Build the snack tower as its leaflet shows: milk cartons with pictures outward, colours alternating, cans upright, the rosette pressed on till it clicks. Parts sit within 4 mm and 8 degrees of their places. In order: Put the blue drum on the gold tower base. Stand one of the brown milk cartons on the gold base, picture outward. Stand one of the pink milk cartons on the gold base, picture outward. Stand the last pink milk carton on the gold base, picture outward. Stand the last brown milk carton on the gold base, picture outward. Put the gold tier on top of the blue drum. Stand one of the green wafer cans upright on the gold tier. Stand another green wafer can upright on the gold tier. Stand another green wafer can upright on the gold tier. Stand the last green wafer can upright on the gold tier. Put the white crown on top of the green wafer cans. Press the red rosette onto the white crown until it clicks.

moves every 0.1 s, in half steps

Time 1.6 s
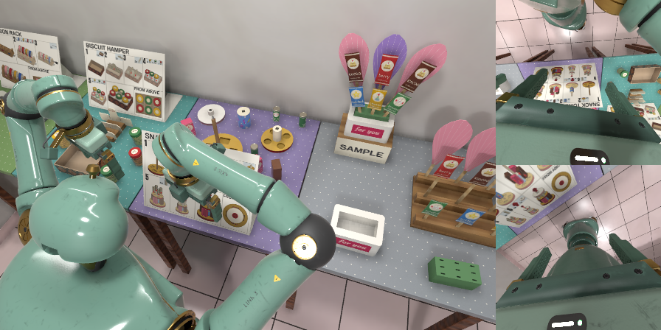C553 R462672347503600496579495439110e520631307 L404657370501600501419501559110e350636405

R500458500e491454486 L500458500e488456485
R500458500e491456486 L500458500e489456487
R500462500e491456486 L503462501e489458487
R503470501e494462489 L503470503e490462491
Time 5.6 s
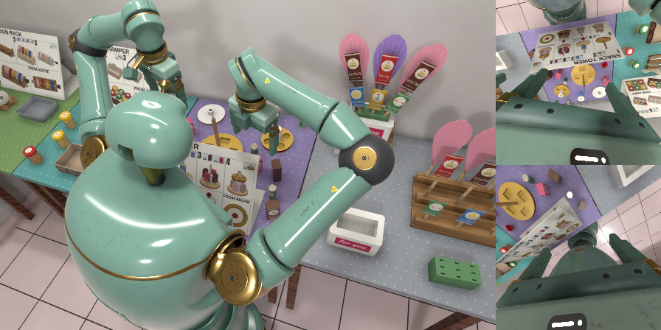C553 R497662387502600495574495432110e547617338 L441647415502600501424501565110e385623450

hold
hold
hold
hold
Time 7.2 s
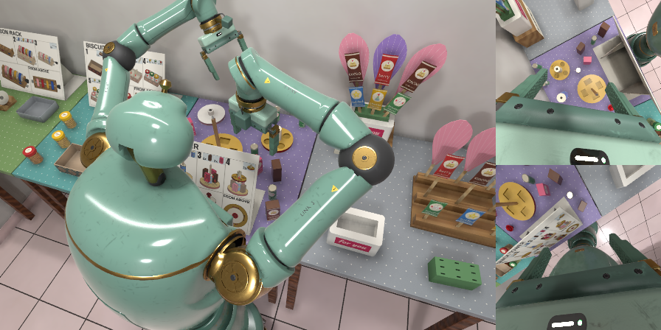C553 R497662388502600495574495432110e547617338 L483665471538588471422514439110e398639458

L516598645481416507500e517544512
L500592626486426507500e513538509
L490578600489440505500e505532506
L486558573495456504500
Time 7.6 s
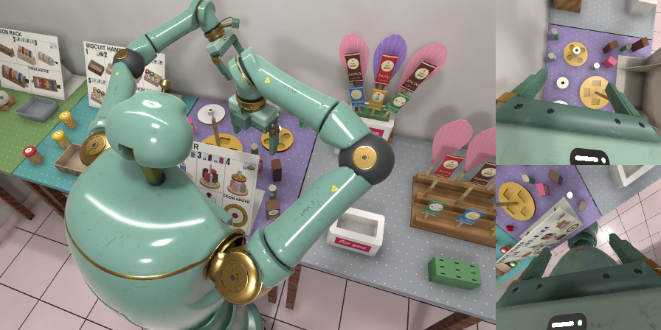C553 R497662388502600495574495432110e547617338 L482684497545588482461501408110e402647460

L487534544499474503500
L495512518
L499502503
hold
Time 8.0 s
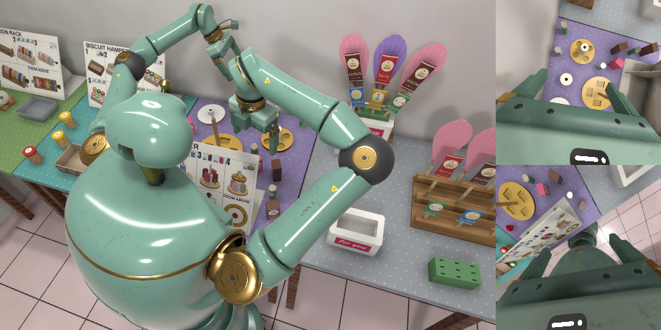C553 R497662387502600495574495432110e547617338 L481687500545588485468501405110e402649460

hold
L500498500500498500500
hold
L500508500500500500495
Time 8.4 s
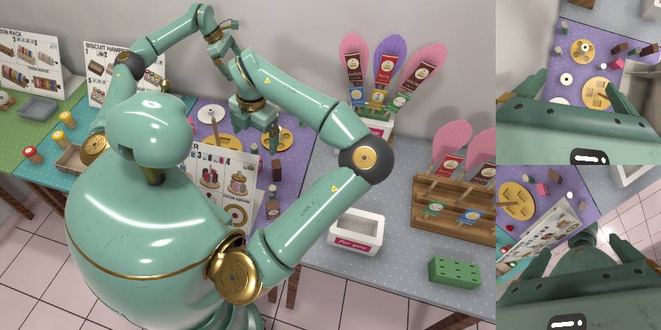C553 R497662387502600495574495432110e547617338 L481687501545588486469501405108e402649460

L501528502
L500554504500498500488
L502578508
L501590511500498500484
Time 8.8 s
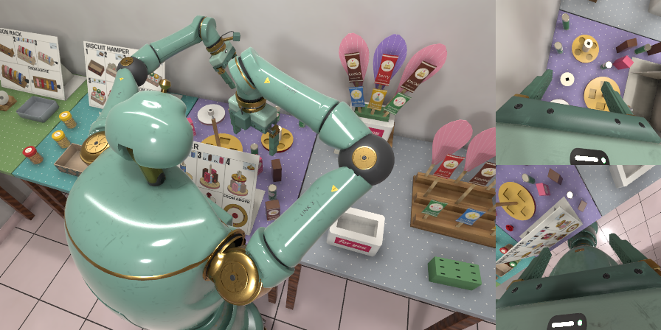C553 R497662387502600495574495432110e547617338 L482698502545588486469500405093e402655461

L502598513500496500500
L502600514500496500495
L504600514502496499500
L504596514
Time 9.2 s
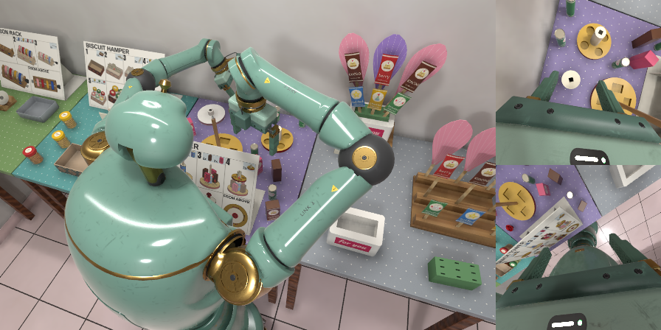C553 R497662387502600495574495432110e547617338 L483723505546588487472500404072e405666461

L504582509500498500500
L503568505
L502548504503498501500
L500528500
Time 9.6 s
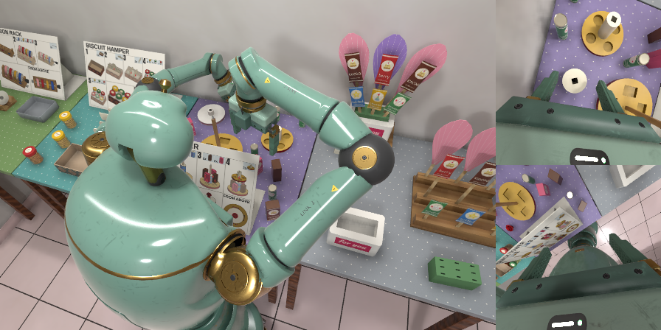C553 R497662387502600495574495432110e547617338 L483737507545588488473501404072e410674460

L500510500
hold
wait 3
L499500498
hold
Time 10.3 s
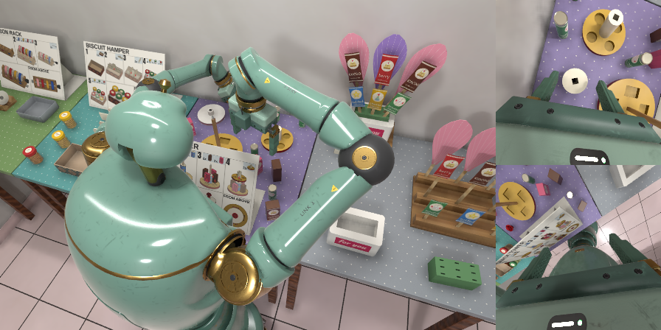C553 R497662387502600495574495432110e547617338 L483738507545588488473501404072e410675460

hold
hold
L501510502
L504522505
L506532504
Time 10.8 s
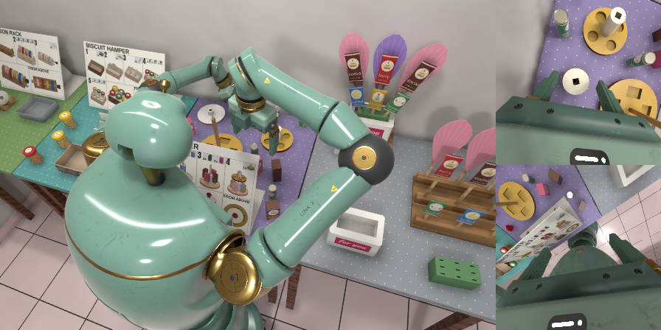C553 R497662387502600495574495432110e547617338 L484740507546588488473501404072e412676459

L504538503
L503538501
L502532499
L500522500
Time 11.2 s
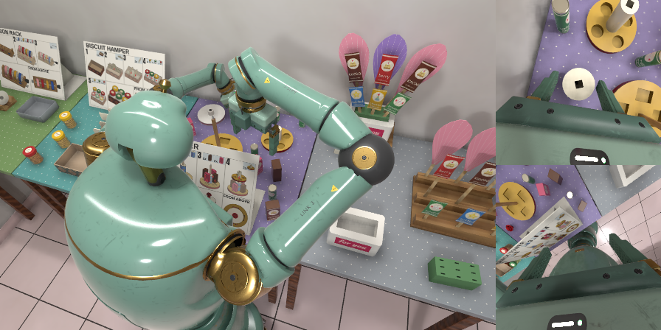C553 R497662387502600495574495432110e547617338 L485748508546588488473501404072e418681457

L500512500500500500500
L500504500
hold
hold
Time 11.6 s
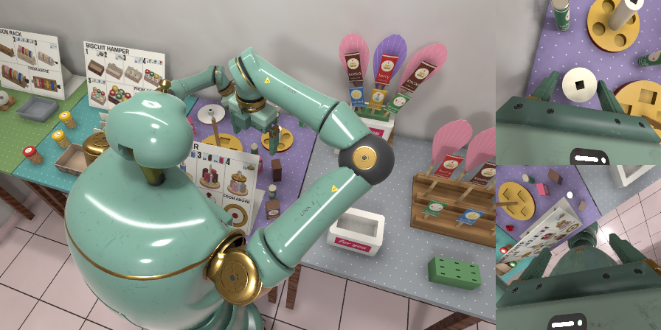C553 R497662387502600495574495432110e547617338 L485750508546588488473501404072e420682456

L499498498500500500473
hold
hold
hold
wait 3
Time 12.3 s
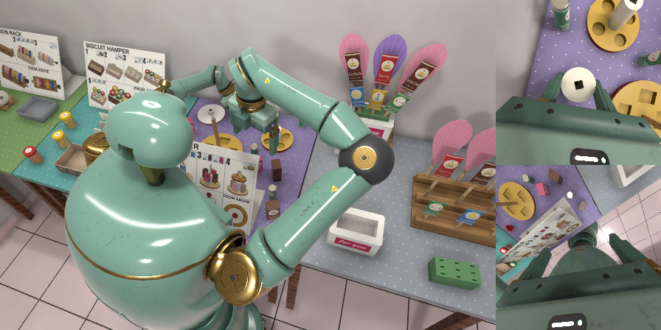C553 R497662387502600495574495432110e547617338 L485750508546588488473500404054e419682456

L500474491
L499446479
L494424454500506500500
L489410434499512498500
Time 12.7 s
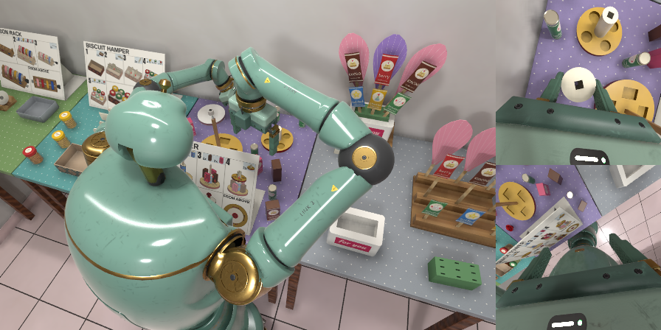C553 R497662388502600495574495432110e547617338 L484740503545588488472501404054e407676460

L479402432497516499500
L471398439497520499500
L458398445498524501500
L450396446498528501500e447446496
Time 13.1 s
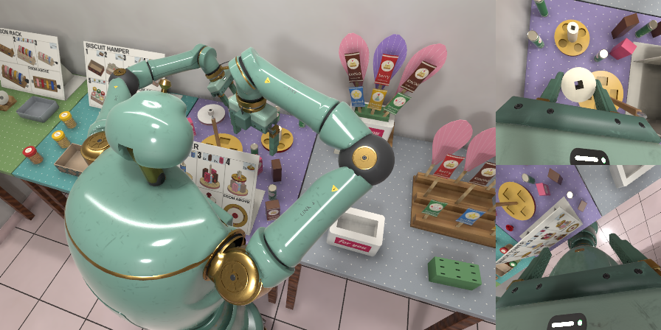C553 R497662387502600495574495432110e547617338 L477716488543588481456502410054e391665461

L452396445498528501500
L454400440496526502500
L453410434496524502500
L452424432498522501500
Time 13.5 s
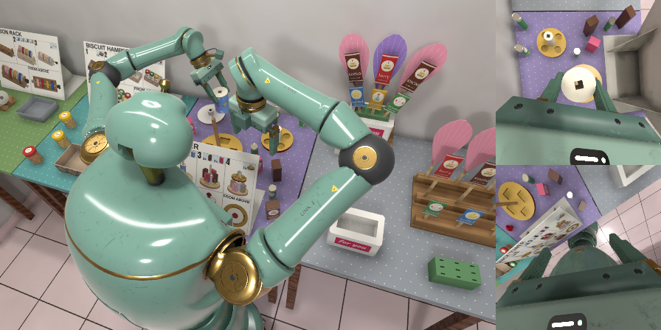C553 R497662387502600495574495432110e547617338 L468697476539588474442501418054e380655459

L454452436498516501500
L463478445498510501500
L478498468
L493510490
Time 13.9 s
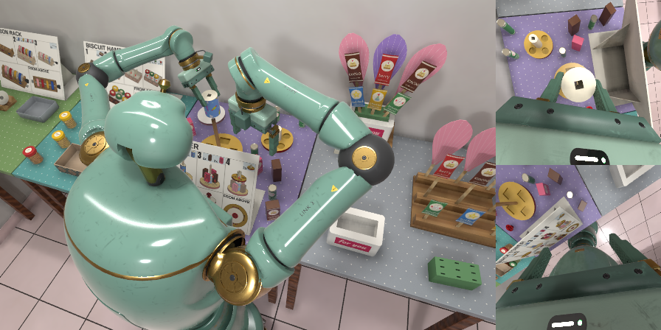C553 R497662387502600495574495432110e547617338 L460692465537588470436501423054e372654456

hold
hold
hold
hold
hold
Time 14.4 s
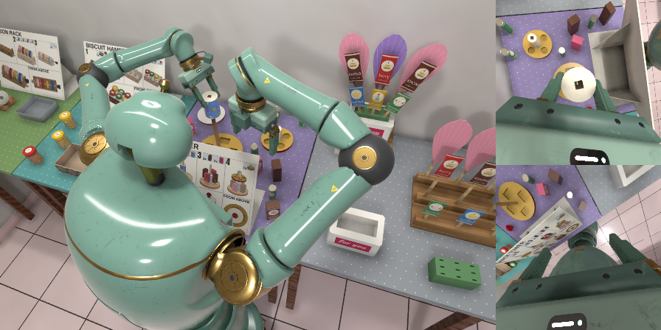C553 R497662387502600495574495432110e547617338 L460692465536588470436501424054e372655456

hold
hold
L496510500500502500500
L494520501
L496522500
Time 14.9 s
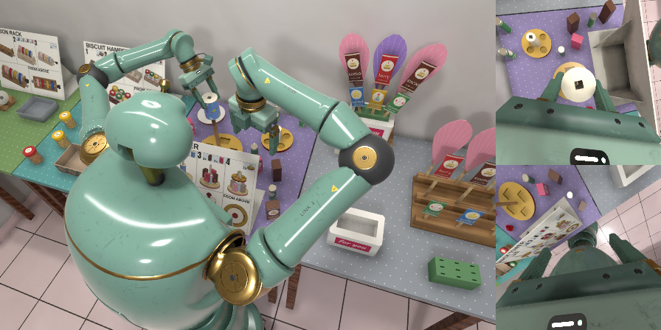C553 R497662387502600495574495432110e547617338 L459695465536588470435501424054e371656456

L497520499
L498520501
L498524501
L498528501
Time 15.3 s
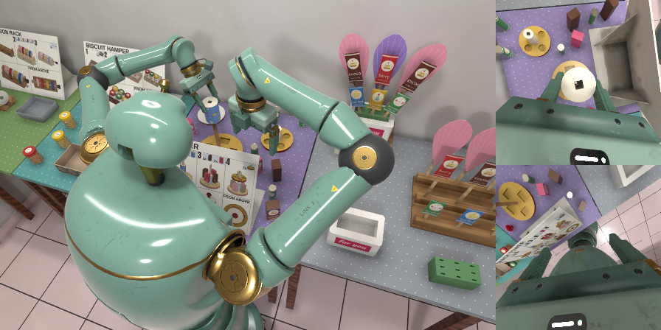C553 R497662387502600495574495432110e547617338 L459700465536588469435500424054e371657456

L498536501
L498556501
L501576502
L498588501e503520501
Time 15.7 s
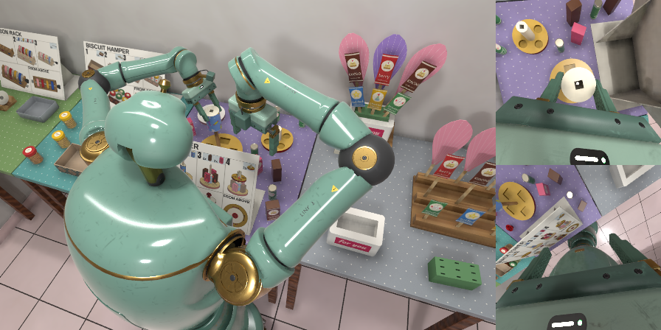C553 R497662387502600495574495432110e547617338 L459710465536588469435500424054e371661456

L498594501
L498596501
L498592501
L498578501
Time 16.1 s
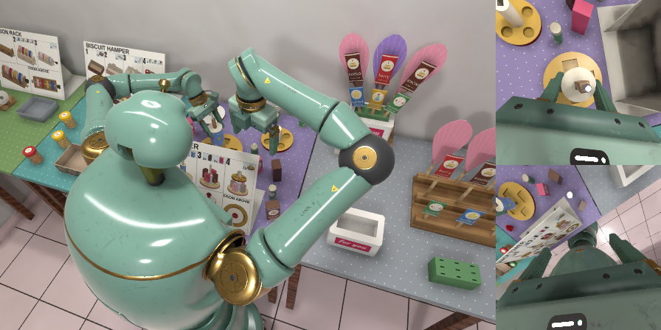C553 R497662387502600495574495432110e547617338 L459733465536588469435500424054e373668456

L500564500
L500546500
L500528500
L500514500
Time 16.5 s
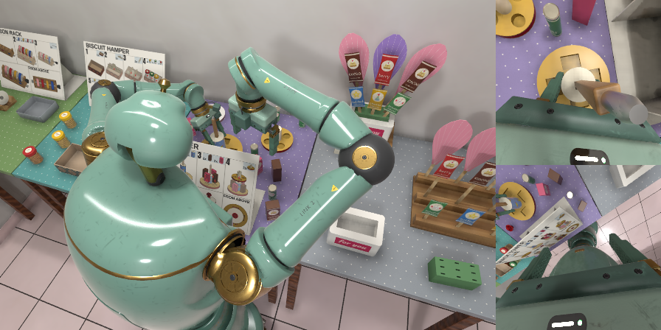C553 R497662387502600495574495432110e547617338 L459744465536588469435500424054e375672456

hold
hold
hold
L500500500500500500500
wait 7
L500500500500500500514
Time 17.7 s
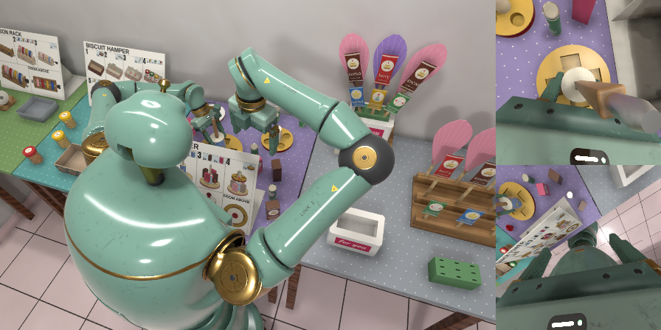C553 R497662387502600495574495432110e547617338 L459745465536588469435500424054e375672456

L500500500500500500511
hold
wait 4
R503500496 L499494498
R518504487500504500500 L500476500
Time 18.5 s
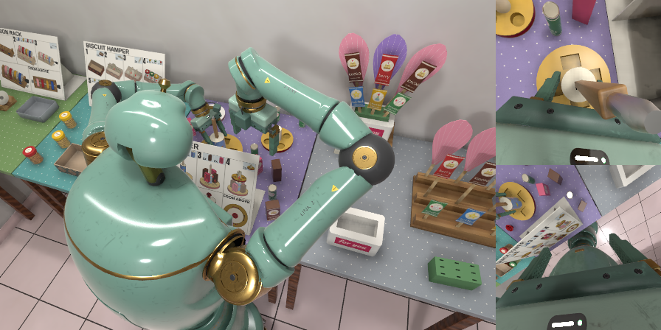C553 R497662387502600495574495432110e547617338 L459744465536588469435500424065e375672456

R537506476500510500500 L503454501
R554508465500512500500 L508436498503496501500
R563510461500514500500 L517430494504492505503
R572512457500518500500 L542436482507482510500
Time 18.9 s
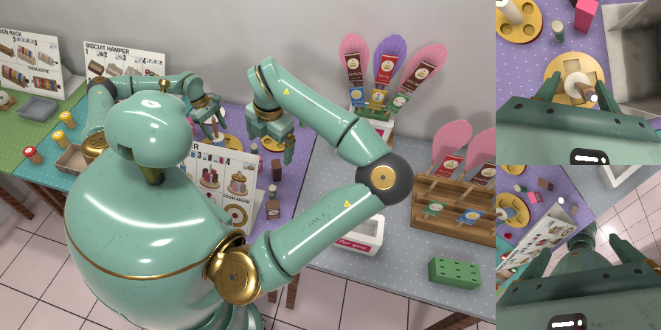C553 R508664381501600496567496426110e554620327 L461732465536589472437501422068e374667456

R578514454500520500500 L570450469509472514495
R585512451499520498500 L585472460510468517500
R590512446499522498500 L587492454511464519500
R593512445499522498500 L586504453509460520500
